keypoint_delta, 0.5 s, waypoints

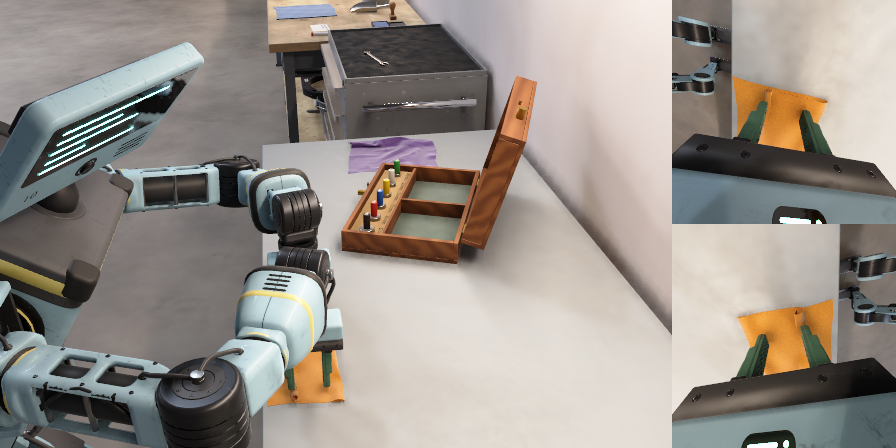R -72 773 932, -1 100 3, -100 -1 -9, 46. L -91 773 1118, -1 100 -3, 100 1 10, 46. Base. Camera 794, -2 47 88, 100 4 0

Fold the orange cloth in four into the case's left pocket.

R500507500501500500501500500 L500508500501499500501499500 B500500500
